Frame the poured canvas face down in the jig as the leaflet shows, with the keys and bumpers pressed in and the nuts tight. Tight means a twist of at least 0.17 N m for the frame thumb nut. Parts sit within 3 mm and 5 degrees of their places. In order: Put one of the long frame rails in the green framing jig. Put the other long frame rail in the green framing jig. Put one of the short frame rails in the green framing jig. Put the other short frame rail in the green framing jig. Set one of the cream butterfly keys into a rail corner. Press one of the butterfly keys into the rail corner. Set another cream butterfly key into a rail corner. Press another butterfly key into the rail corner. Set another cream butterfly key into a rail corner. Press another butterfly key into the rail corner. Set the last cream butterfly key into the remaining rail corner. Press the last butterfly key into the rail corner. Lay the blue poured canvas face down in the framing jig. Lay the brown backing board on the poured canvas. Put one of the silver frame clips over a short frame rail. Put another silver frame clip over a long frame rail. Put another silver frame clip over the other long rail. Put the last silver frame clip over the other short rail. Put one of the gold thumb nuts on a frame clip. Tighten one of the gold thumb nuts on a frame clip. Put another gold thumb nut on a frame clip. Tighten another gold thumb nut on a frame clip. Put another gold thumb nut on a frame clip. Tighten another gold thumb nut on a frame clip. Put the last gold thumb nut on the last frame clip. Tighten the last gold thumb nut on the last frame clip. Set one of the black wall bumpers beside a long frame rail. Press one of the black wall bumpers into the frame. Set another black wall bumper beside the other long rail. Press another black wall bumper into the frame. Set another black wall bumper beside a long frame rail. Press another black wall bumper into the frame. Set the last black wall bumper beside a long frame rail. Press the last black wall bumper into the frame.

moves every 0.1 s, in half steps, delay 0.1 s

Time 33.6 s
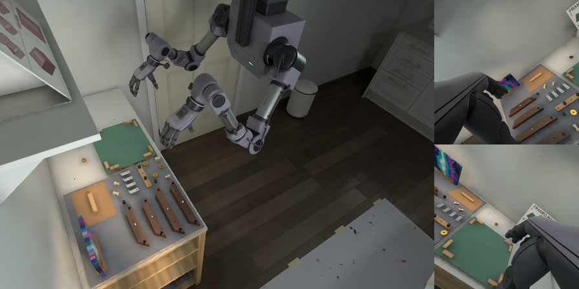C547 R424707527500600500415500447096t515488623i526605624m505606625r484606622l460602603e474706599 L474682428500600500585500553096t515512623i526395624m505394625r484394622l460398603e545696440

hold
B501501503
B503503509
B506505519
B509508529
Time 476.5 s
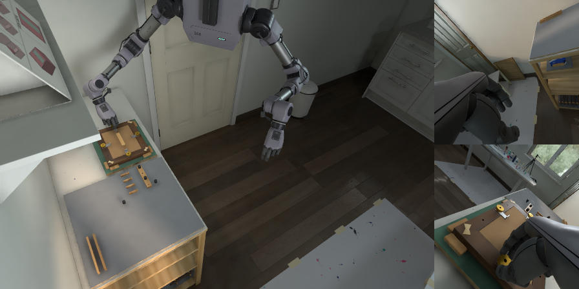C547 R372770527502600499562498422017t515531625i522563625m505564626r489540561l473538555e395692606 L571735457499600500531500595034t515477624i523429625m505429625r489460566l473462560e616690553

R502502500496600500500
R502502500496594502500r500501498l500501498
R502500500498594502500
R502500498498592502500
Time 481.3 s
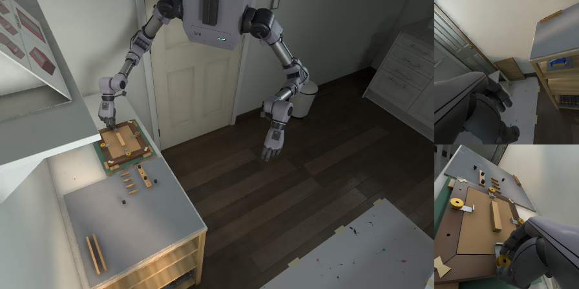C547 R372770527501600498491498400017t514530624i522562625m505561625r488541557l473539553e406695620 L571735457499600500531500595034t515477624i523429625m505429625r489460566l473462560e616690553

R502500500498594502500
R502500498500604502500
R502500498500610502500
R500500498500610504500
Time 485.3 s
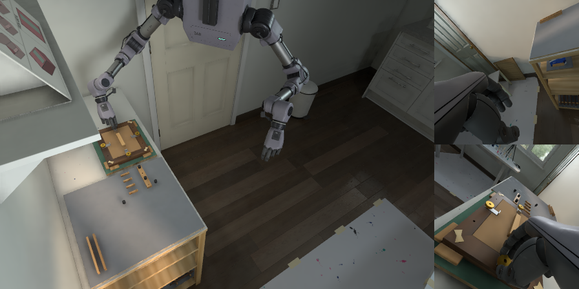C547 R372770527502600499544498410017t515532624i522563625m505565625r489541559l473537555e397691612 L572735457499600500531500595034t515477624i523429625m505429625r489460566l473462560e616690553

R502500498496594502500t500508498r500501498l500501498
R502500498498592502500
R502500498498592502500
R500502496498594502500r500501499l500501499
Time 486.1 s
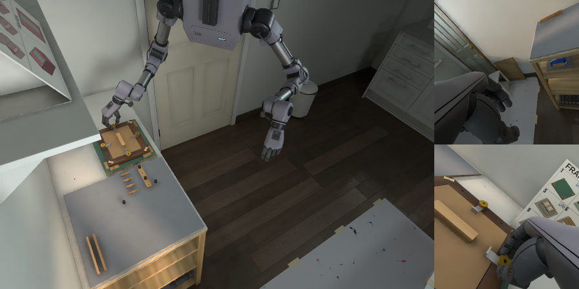C547 R372770526499600498416498446017t515531624i522563625m505565625r488543556l472540551e429708613 L572735457499600500531500595034t515477624i523429625m505429625r489460566l473462560e616690553

R498500500502614502500
R498500500502612502500
R498500500502610502500
R500500502504578502500t501505499i500497499m500497499
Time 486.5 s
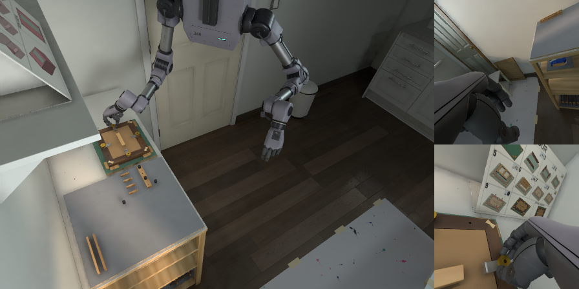C547 R372770526497600499403498525017t515531624i522563625m505565625r488543556l472540551e436713592 L572735457499600500531501595034t515477624i523429625m505429625r489460566l473462560e616690553

R500498502504492500500t500501500i500499500m500499500
R502498504502422500500t500499500i500501500m500501500
R503496506502394500500
R502496502500388500500t499500500i500501500m500502500
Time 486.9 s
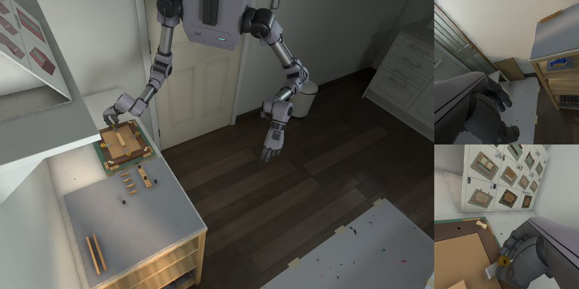C547 R372769526497600500405497530019t515530624i522563625m505565625r488543556l472540551e436713590 L572735457499600500531500595034t515477624i523429625m505429625r489460566l473462560e616690553

R500496500498390500500t500499500i500501500m500502500
R502496502498390500500t500497500i500503500m500503500
R502498502498390500500m500502500
R498498502498390500500i500503500r500498504l500499503
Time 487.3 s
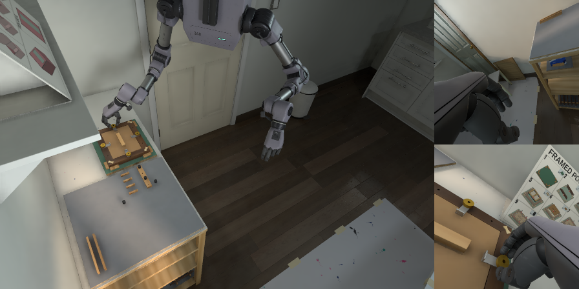C547 R372769526498600499413497451024t515528624i522566626m505568625r488543556l472540551e430708612 L572735457499600500531500595034t515477624i523429625m505429625r489460566l473462560e616690553

R496498502498396498500t500498500r500499505l500498505
R498498500498402498500r500499505l500498505
R498498500498404498500r500499506l500499505
R496498500500408498500
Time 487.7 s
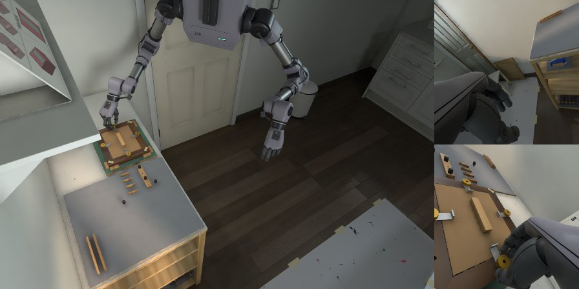C547 R372769526499600497472497404028t514526624i522569626m505569625r488542560l473538556e412698621 L571735457499600500531500595034t515477624i523429625m505429625r489460566l473462560e616690553

R496498500500406498500r500499504
R498498498500402498500
R498498498500400498500
R498498498500392498500
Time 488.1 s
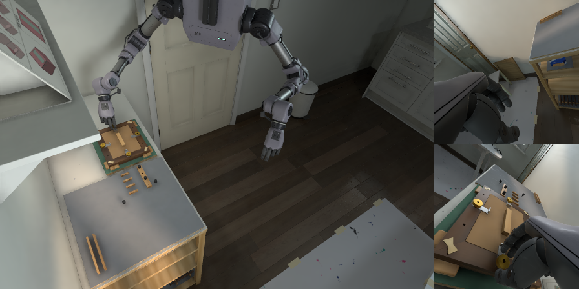C547 R372769527501600498540498409029t514525624i522569626m505569625r489540566l473537559e397691614 L571735457499600500531500595034t515477624i523429625m505429625r489460566l473462560e616690553

R500500498500390496500t501503500i500496500m500497500
R500502496502388496500t501505500i499494500m500495500
R502500496502408498500i499494500m500495500
R502498498502452498500t500504500i499494500m500495500
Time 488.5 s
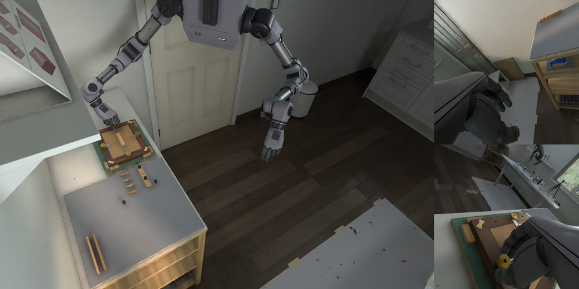C547 R371770527502600498590497456025t515527624i522567626m505567625r489540566l473537559e396695589 L571735457499600500531500595034t515477624i523429625m505429625r489460566l473462560e616690553

Rt500499500i500499500m500495500
Ri500500499m500498500
Rt500505499i500495499m500498499
R500500500502520502500t500511497i499493498m500497498r500500497l500501498
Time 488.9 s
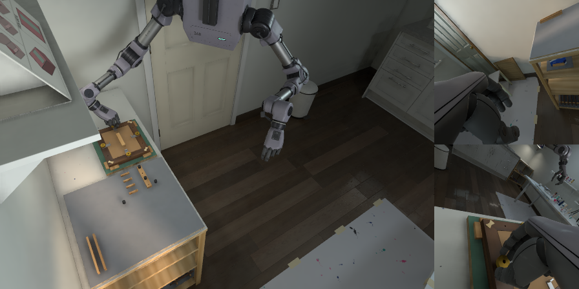C547 R372770526504600499599496486020t515527625i522563626m505562626r489540566l473537559e397695580 L572735457499600500531500595034t515477624i523429625m505429625r489460566l473462560e616690553

R500500500502562502500t500510498l500500497
R500502502500596500500t501509498r500500497
R500500500500608500500t502509498m500496499r500500497l500500498
R500500500500608500500t502510497i499494498m500495498r500500497l500500498
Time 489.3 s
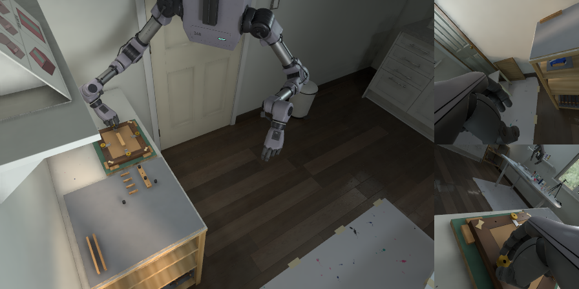C547 R372770526503600500585498448018t514530624i522562625m505562625r489540563l473538556e396694595 L572735457499600500531500595034t515477624i523429625m505429625r489460566l473462560e616690553

R500500502498604500500t502511497i499493498m500494498r500500497l500500498
R500500502498600500500r500501497l500501498
R502500500498598502500r500501497l500501498
R502500500496596502500l500501498
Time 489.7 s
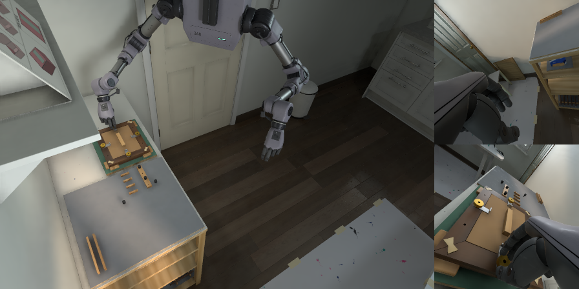C547 R372770527502600499525499403017t515530624i522562625m505562625r489540559l473538554e399692616 L572735457499600500531500595034t515477624i523429625m505429625r489460566l473462560e616690553

R502500500496594502500
R502500498498592502500r500501499l500501499
R502500498500594502500
R500500498500602502500
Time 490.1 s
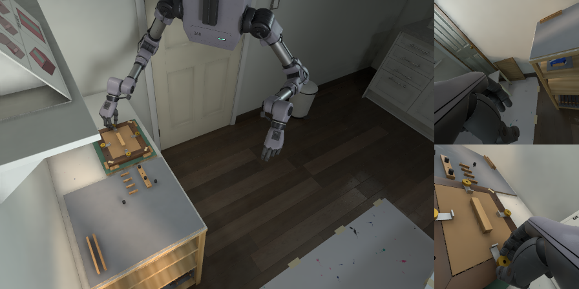C547 R372770526501600497464498407017t515530624i522561625m505562625r488541557l473539552e415700621 L572735457499600500531500595034t515477624i523429625m505429625r489460566l473462560e616690553

R500500498500610502500m500494497r500501499l500501499
R500500498500612502500
R500500498502612502500
R500500498502612502500
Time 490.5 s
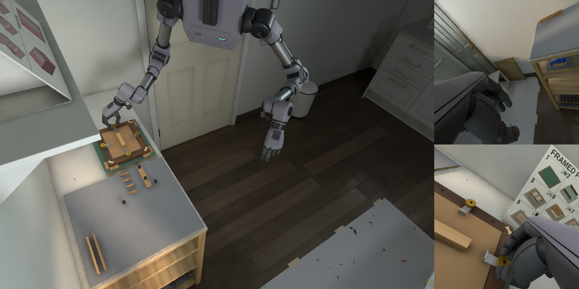C547 R372770526499600497406498466017t515530624i522561625m505562625r488543556l472540551e432709609 L572735457499600500531500595034t515477624i523429625m505429625r489460566l473462560e616690553

R500498498504612502500
R500498498504614502500
R502498498502570502500t501506499i500497499m500497499
R502496500502484500500t500501500i500499500m500499500
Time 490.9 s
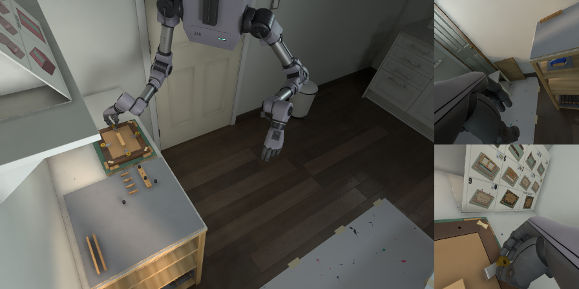C547 R372770526497600499411498546017t515530624i522561625m505562625r488543556l472540551e435712586 L572735457499600500531501595034t515477624i523429625m505429625r489460566l473462560e616690553

R502498504502418500500t500499500i500501500m500500499
R502496502502394500500m500501500
R500496500500390500500t499499500i500501500m500501500
R500496500498390500500t500499500m500501500
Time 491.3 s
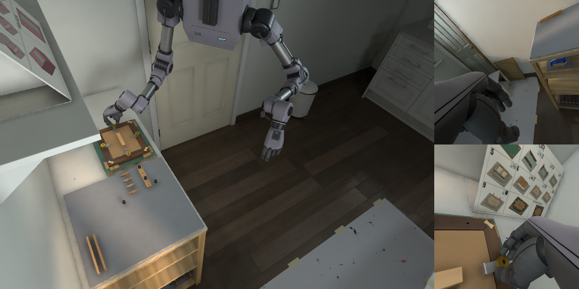C547 R372769526497600500400498508020t515528624i522563626m505563625r488543556l472540551e436712597 L572735457499600500531500595034t515477624i523429625m505429625r489460566l473462560e616690553

R500498504498388500500t500496500i500504500m500504500
R500498502498390500500m500504500r500500501
R500498502498392500500t500498500i500505500r500498505l500499504
R498498502498396500500m500502500r500497506
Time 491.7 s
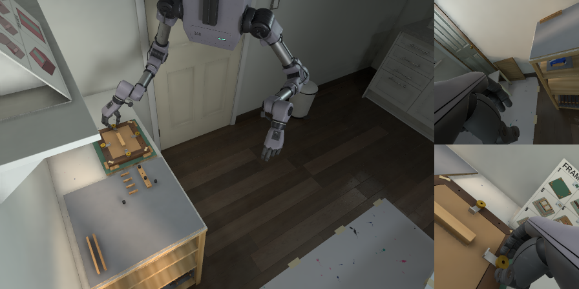C547 R372769526498600498426498433026t515525624i522566626m505567625r488543556l472540551e425706616 L572735457499600500531500595034t515477624i523429625m505429625r489460566l473462560e616690553

R498498502500404498500r500498506l500499504
R498498500500406498500r500500505l500499504
R498498500500406498500r500500504l500499504
R496498500500406498500l500499503
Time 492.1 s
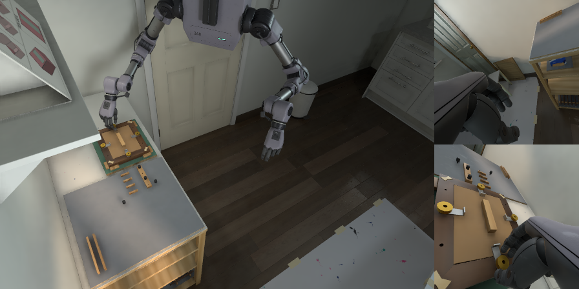C547 R372769527500600498491498400029t515525624i522569626m505569625r489540563l473539556e406695621 L571735457499600500531500595034t515477624i523429625m505429625r489460566l473462560e616690553

R498498498500402498500l500499502
R498498498500398496500
R500500498500392496500
R500500498500390498500t500504500i500495499m500497500
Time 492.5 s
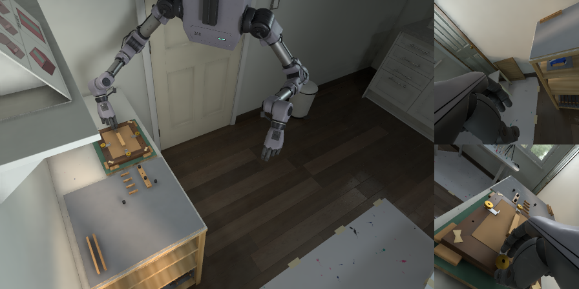C547 R372769527501600499559498419029t515525624i522569626m505569625r489540566l473538559e395691608 L571735457499600500531500595034t515477624i523429625m505429625r489460566l473462560e616690553

R500500498502386498500t500505500i499493499m500495500
R502500498504412498500t500505500
R502498498504456498500t500505500i500501500m500495500
R500498502t500499500m500495500
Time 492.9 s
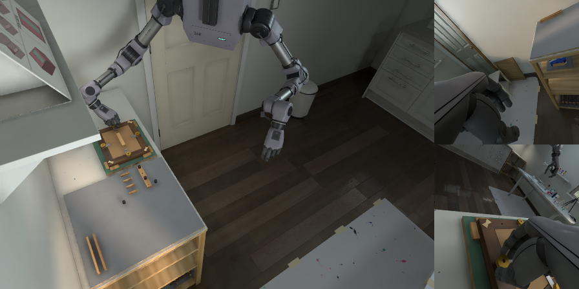C547 R372769526503600499598497481021t515529625i522564625m505565625r489540566l473538560e397695583 L572735457499600500531501595034t515477624i523429625m505429625r489460566l473462560e616690553

Rm500498500
Rt501505499i500497500m500499499
R500502500500522500500t501509498i500496499m500498498r500500497l500500498
R502504500498562500500t500507499
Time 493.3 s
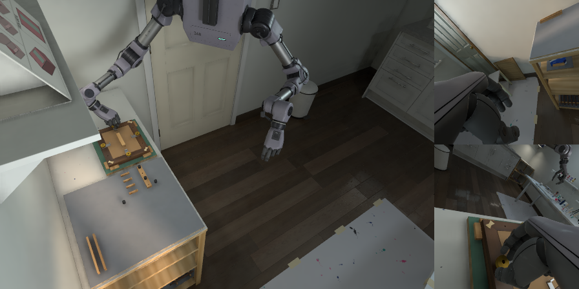C547 R372769527503600501599497486021t515528625i522565625m505562625r489540566l473538560e397695581 L572735457499600500531500595034t515477624i523429625m505429625r489460566l473462560e616690553

R504504504498590500500r500500497l500500497
R502504502498598498500t501507498i500497499m500497499r500500497
R502502500498602498500t502508498i500497500m500496499l500500498
R504502500498602500500t502509498m500495499r500500497l500500498
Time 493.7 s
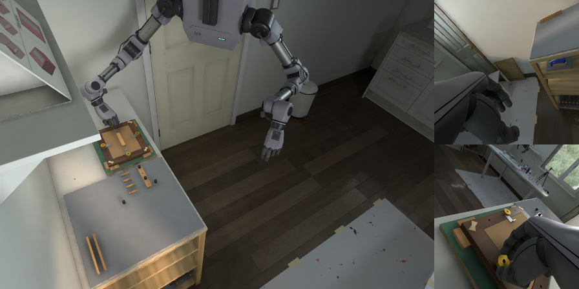C547 R372770526502600499576498435018t514530624i522564624m505563625r489540562l473538556e395693600 L571735457499600500531500595034t515477624i523429625m505429625r489460566l473462560e616690553

R504504500498600500500t502510497i500495499r500501497l500500498
R504504500498594500500t502511497m500495498l500501498
R504502500496594500500r500501498l500501498
R504502498496590502500r500501498l500501498
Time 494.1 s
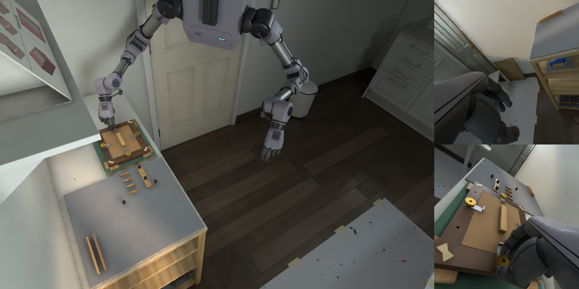C547 R372770526501600498512498401017t515530624i522563625m505562625r488541558l473538554e401693618 L571735457499600500531500595034t515477624i523429625m505429625r489460566l473462560e616690553

R504502498498594502500l500501498
R504502496498596502500
R504502496498598502500
R502502496500602502500
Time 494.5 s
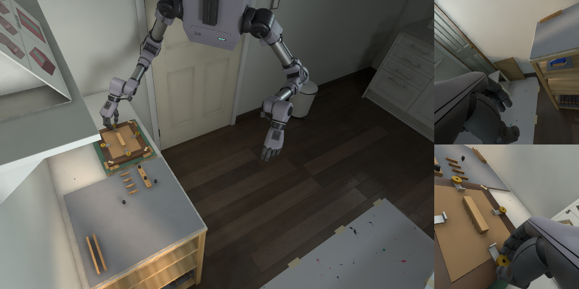C547 R372770526499600497446497416018t515530624i522563625m505562625r488542556l472539551e419702620 L571735457499600500531500595034t515477624i523429625m505429625r489460566l473462560e616690553

R502500496500588502500t501508498i500497499m500497499r500501500l500501500
R502500498500538502500t501502500i500499500m500499500l500501500
R500502498500490502500t501500500i500501500m500499500r500499500l500499500
R500502500500466502500t501499500m500500499r500499500l500499500
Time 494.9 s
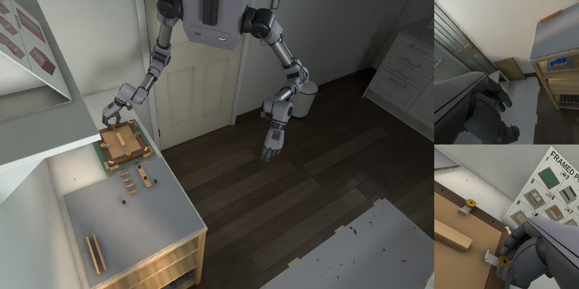C547 R372770526497600498410497457018t514530624i522563625m505564625r488543556l472540551e431709611 L572735457499600500531500595034t515477624i523429625m505429625r489460566l473462560e616690553

R502502502500464500500t500499500i500502500
R500506502500478500500t500499500i500502500m500501500
R500508500t500496500i500504500m500503500
R502506500i500503500
